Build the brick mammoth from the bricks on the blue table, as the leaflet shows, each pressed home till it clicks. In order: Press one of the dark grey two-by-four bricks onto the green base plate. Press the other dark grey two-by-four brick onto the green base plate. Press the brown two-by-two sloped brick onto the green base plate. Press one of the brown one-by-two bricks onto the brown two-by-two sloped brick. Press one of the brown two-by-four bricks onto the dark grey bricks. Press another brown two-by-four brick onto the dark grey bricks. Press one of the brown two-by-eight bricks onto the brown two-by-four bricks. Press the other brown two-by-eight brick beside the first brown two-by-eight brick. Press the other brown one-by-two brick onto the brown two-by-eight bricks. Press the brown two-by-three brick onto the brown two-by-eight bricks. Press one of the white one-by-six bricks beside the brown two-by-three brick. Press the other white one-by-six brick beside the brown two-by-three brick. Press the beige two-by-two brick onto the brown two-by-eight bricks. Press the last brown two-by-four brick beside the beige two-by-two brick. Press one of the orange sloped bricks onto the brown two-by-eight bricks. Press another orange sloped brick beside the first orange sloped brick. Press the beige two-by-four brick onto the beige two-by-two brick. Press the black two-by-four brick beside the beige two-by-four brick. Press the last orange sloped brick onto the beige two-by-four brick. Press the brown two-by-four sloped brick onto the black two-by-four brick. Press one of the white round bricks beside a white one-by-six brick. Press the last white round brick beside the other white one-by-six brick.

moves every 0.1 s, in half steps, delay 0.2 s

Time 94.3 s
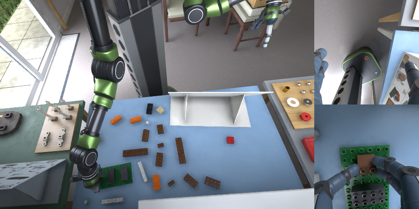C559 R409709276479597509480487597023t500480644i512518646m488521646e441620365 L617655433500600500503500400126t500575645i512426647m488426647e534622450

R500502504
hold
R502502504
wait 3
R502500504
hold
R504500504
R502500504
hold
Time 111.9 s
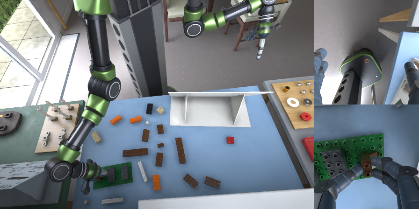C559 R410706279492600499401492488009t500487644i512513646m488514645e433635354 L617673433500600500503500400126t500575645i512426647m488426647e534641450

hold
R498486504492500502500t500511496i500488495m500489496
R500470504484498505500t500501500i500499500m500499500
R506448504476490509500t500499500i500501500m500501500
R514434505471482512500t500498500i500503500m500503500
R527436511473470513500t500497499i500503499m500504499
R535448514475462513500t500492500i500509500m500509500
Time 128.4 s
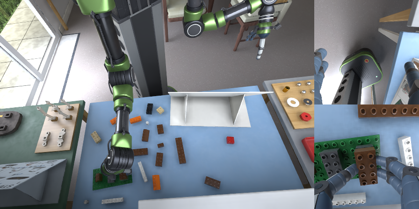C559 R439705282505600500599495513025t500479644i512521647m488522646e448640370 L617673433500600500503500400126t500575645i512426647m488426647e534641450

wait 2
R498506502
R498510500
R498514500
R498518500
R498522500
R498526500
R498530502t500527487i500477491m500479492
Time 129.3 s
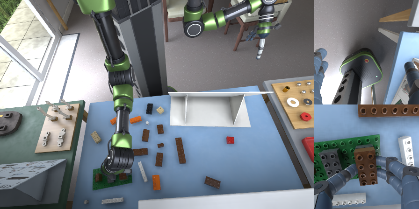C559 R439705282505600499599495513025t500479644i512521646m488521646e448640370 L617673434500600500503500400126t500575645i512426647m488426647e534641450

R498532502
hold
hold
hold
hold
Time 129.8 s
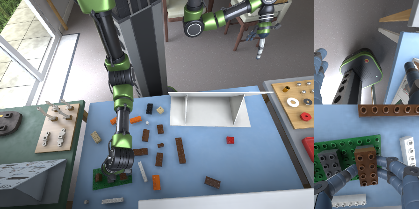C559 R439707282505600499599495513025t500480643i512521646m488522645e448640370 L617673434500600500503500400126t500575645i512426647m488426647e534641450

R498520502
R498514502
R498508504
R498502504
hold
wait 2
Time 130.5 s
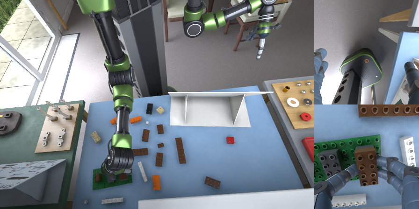C559 R439706282506600499599495513025t500480643i512521646m488522645e448640370 L617673434500600500503500400126t500575645i512426647m488426647e534641450

hold
R500496502t500513496i500487497m500489497
R500486502t500501500i500499500m500499500
R502472502t500499500i500501500m500501500
R506458498t500498500i500503500m500503500
R514442495500496502500t500497500i500503500m500503500
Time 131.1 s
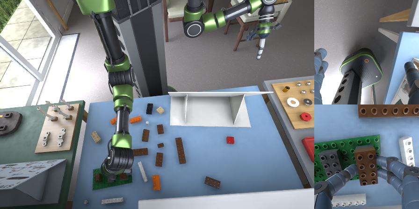C559 R439705282506600500599495513028t500478644i512522647m488523646e448640370 L617673433500600500503500400126t500575645i512426647m488426647e534641450

R528436493500490502500t500492500i500509500m500508500
R555444487500478502500t500489501i500510500m500509500 L500500502
R585462482500468502500t500490501
R605482476500462500500
R615496476502458500500
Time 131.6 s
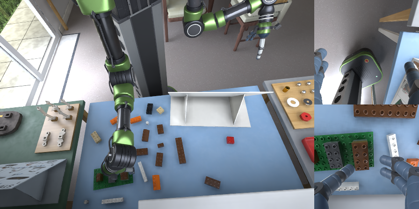C559 R444695281504600500598496520046t500469645i512532647m488532646e449640370 L617673433500600500503500400126t500575645i512426647m488426647e534641450

R617504478500456500500i500501500
R619508480500454500500m500501501
R619510484500456500500
R621510486500456500500m500501500
R623510486498458500500
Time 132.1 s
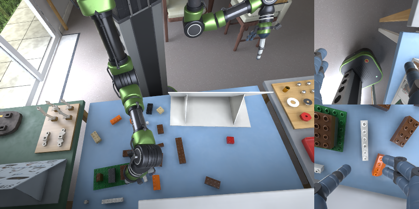C559 R467695276503600502588497547053t500465645i512534647m488535647e453639366 L617673433500600500503500400126t500575645i512426647m488426647e534641450

R624512488498460500500
R624512490498462500500
R624514495498466500500
R624512499498468500500
R624510503498470500500
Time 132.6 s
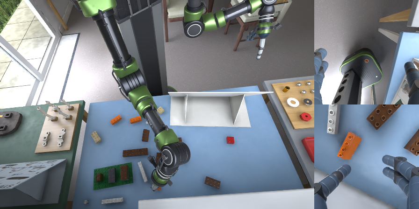C559 R491697273501600502572498570053t500465645i512535647m488535646e460637360 L617673433500600500503500400126t500575645i512426647m488426647e534641450

R624510505500470500500
R626510505500470500500
R624510503498470500500
R622510504498472500500
R614512502498474500500
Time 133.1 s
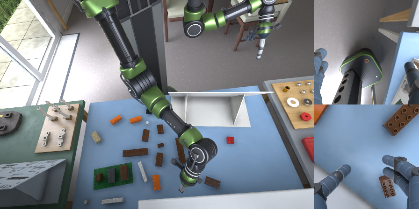C559 R513699273500600502557499582053t500465645i512535647m488535646e471633354 L617673433500600500503500400126t500575645i512426647m488426647e534641450

R602512499498476498500
R582516500500480498500
R562518501500484498500
R540520500
R522520501
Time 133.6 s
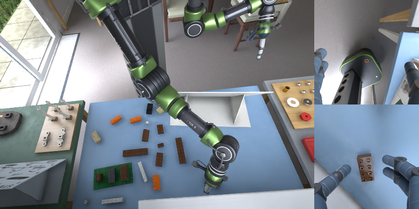C559 R537703273499600501541500591053t500465645i512535647m488535646e483626348 L618673433500600500503500400126t500575645i512426647m488426647e534641450

R510514499
hold
hold
R496500500500498500500
hold
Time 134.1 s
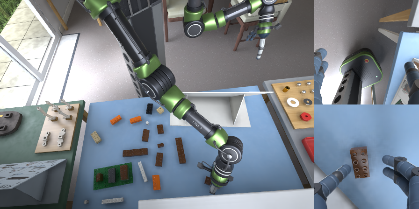C559 R541706273500600501538500592053t500465645i512535647m488535646e488622345 L617673433500600500503500400126t500575645i512426647m488426647e534641450

hold
R498498502
hold
R500502498
R500506494
R499508490498500498500
R497508488
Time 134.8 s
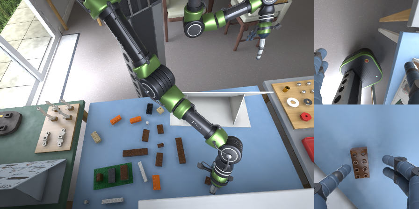C559 R541706273499600501538500593053t500465645i512535647m488535646e488623345 L617673433500600500503500400126t500575645i512426647m488426647e534641450

R497506486
R497506488
R498510492
R498512496
R498512498
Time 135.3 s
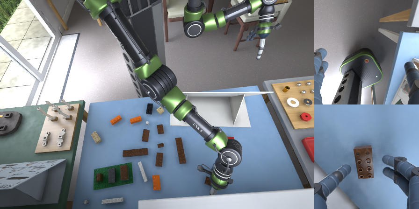C559 R541708270500600500538500593053t500465645i512535647m488535646e490621343 L617673433500600500503500400126t500575645i512426647m488426647e534641450

R498512498
R498512500
R498512500
R498508500
hold
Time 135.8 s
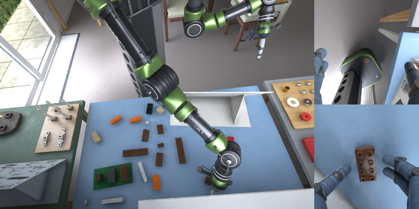C559 R541711270500600500538500593053t500465645i512535647m488535646e491618341 L617673433500600500503500400126t500575645i512426647m488426647e534641450

hold
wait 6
Rt500505500i500495500m500495500
hold
Ri500495500
Rt500504500i500495500m500495500
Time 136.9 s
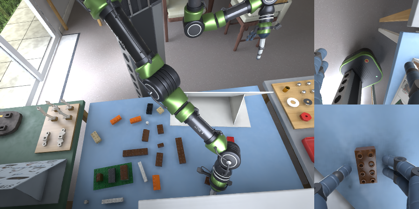C559 R541712270500600500538500593050t500467645i512533647m488533646e492617340 L617673433500600500503500400126t500575645i512426647m488426647e534641450

Rt500504500i500495500m500495500
Rt500504500i500495500m500495500
Rt500504500i500495500m500495500
Rt500504500i500495500m500495500
Rt500504500i500495500m500495500
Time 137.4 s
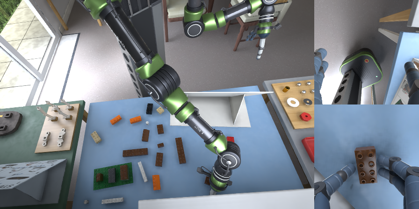C559 R541712270500600500538500593036t500473645i512526647m488526646e492617340 L617673433500600500503500400126t500575645i512426647m488426647e534641450

Rt500504500i500495500m500495500
Rt500499500i500499500m500495500
Rt500505499i500495499m500496499
Rt500516494i500487495m500489496
Rt500527488i500480492m500482493
Rt500528487i500479491m500480492
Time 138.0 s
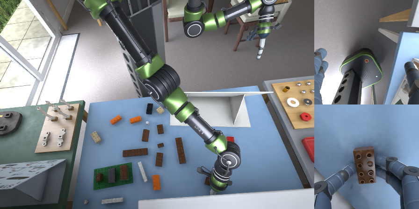C559 R541712270500600500538500593030t500475646i512521647m488521647e492617340 L617673433500600500503500400126t500575645i512426647m488426647e534641450

Ri500478491m500479492
Rt500526489
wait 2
R496488500
R496478502
R492468508500502500500
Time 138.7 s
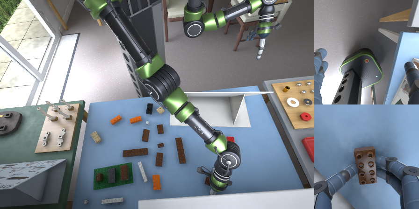C559 R541712270500600500538500593025t500478644i512520646m488521646e492617340 L617673433500600500503500400126t500575645i512426647m488426647e534641450

R487460515500506500500
R463456520500512500500
R437454521500518500500
R405460517500524498500
R382470512502528498500
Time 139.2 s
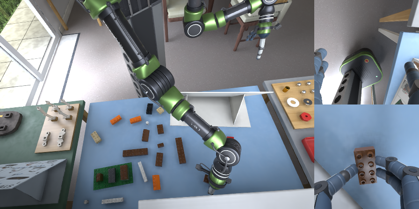C559 R539706271500600500540500592025t500478644i512520646m488521646e487623345 L617673433500600500503500400126t500575645i512426647m488426647e534641450

R372478507502530500500
R370482505502532500500
R370482505502532500500
R368480505502532500500
R368482505502532500500
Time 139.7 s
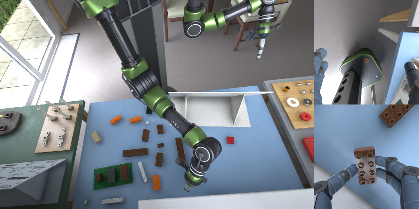C559 R516700273501600500558499582025t500478644i512520646m488521646e473632354 L617673433500600500503500400126t500575645i512426647m488426647e534641450

R368486503502532500500
R368488503502532500500
R368490501500532500500
R364488505500532500500
R362486509500532500500
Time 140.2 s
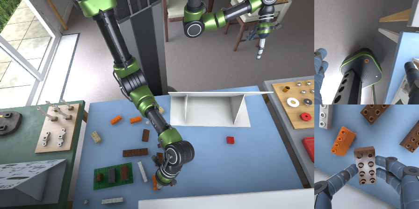C559 R490697273502600501574498567025t500478644i512520646m488521646e461637360 L617673433500600500503500400126t500575645i512426647m488426647e534641450

R362486511500534500500
R365488513502534500500t500525489i500477491m500478491
R367490515502534500500
R369488517500532500500
R369488519500532500500
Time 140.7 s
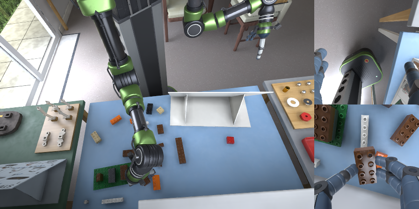C559 R464695275504600501587497549025t500478644i512520646m488521646e453639366 L617673433500600500503500400126t500575645i512426647m488426647e534641450

R369488521500534500500
R371488519500534500500
R375496517502534500500
R387514514502528500500
R404536511500524502500
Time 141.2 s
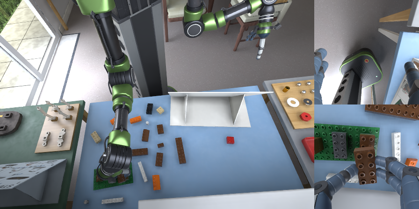C559 R438693278505600500596496528025t500478644i512520646m488521646e449640369 L617673433500600500503500400126t500575645i512426647m488426647e534641450

R434548507500516502500
R462550502
R484542501
R494534500
R498520502
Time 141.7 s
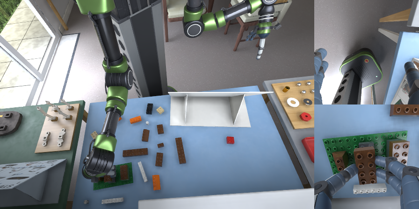C559 R423700279505600500599495515025t500478644i512520646m488521646e446639368 L617673433500600500503500400126t500575645i512426647m488426647e534641450

R500510502
hold
hold
hold
hold
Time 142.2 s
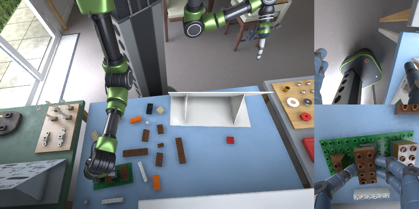C559 R423703279504600500599496515025t500478644i512520646m488521646e446639367 L617673433500600500503500400126t500575645i512426647m488426647e534641450

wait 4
R506500502500502500500
R510502501
hold
R506502500500502500500
R502502502
R500504502t500524490i500477490
R500506502
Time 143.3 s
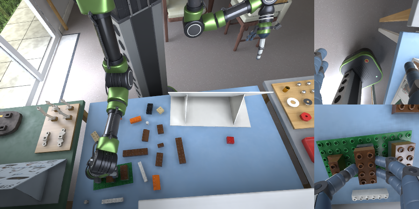C559 R424704279504600500599496514025t500478644i512520646m488521646e446639367 L617673433500600500503500400126t500575645i512426647m488426647e534641450

R502506502
hold
hold
hold
R500506500
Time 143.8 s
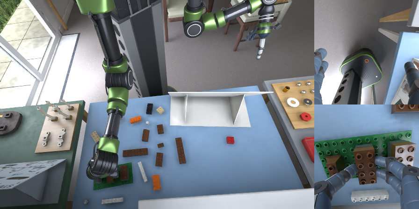C559 R424705279504600500599496513025t500478644i512520646m488520646e446639367 L617673433500600500503500400126t500575645i512426647m488426647e534641450

R500510500
R500514500
R500518502
R500520502500500498500
R500524502
R498528502
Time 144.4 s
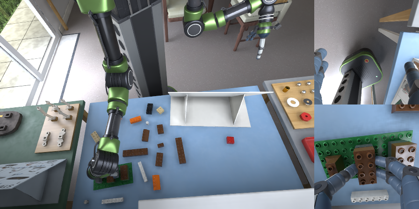C559 R425705279504600500599496513025t500478644i512520646m488520646e446639367 L617673434500600500503500400126t500575645i512426647m488426647e534641450

R498528502
Rt500526489i500478492m500479492
hold
hold
R500524502
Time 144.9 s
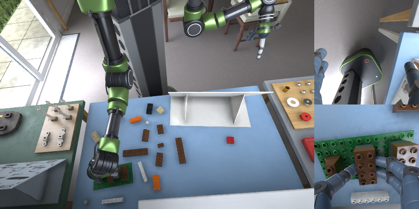C559 R424706279504600499599496513025t500479643i512520646m488521646e446639367 L618673434500600500503500400126t500575645i512426647m488426647e534641450

R500518502
R500512504
R500506504
R500502504
hold
R500502502
hold
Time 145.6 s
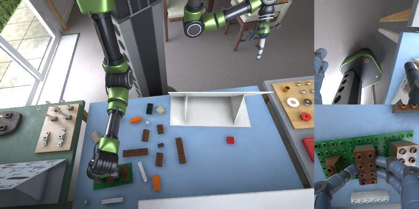C559 R424706279504600500599496513025t500479643i512520646m488521646e446639367 L617673433500600500503500400126t500575645i512426647m488426647e534641450

hold
R500500502t500513496i500488497m500489497
R500498504t500500499i500499500m500499500
Rt500499500i500501500m500501500
R500498502t500498500i500503500m500503500
Rt500497500i500504500m500504500
R498498502
hold
